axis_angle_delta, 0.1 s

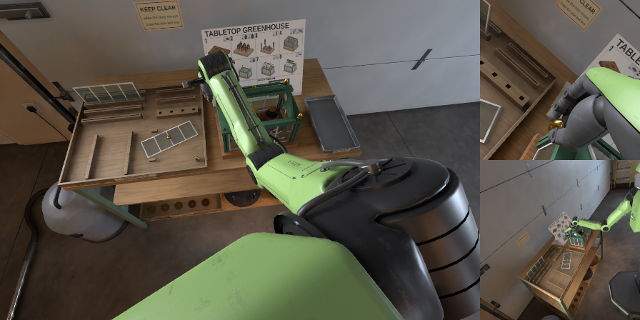R 652 -239 188, 0 0 -100, 97 -23 0, 8, tips 15 36 124, 24 60 126, 6 57 125, -10 42 57. Base. Camera 106 -34 755, 42 -25 -87, -52 -85 0

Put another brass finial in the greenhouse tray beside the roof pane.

position: -1.5 3.7 -3.6; rotation: 0.01 0.00 1.00 6.0; gripper: 0.0; thumb: 0.1 1.1 -0.4; index: -0.1 -0.6 -0.2; middle: 0.0 -0.5 -0.2; ring: 0.0 0.1 -0.1
base: 0.0 0.0 0.0
